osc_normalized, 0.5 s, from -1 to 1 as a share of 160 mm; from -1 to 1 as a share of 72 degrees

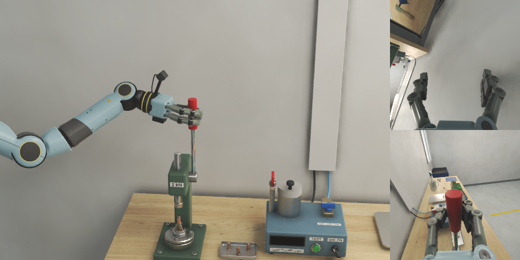R 698 -626 429, 56 -81 -18, -82 -57 1, 13. L 289 172 160, 81 -21 -54, 11 97 -21, 104. Camera -385 -1980 1084, 57 73 -37, 78 -62 -1

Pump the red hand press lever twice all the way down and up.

[-0.016, -0.034, -0.001, 0.017, -0.016, -0.001, 0.99, -0.001, 0.002, 0.000, 0.000, 0.000, 0.000, -1.00]
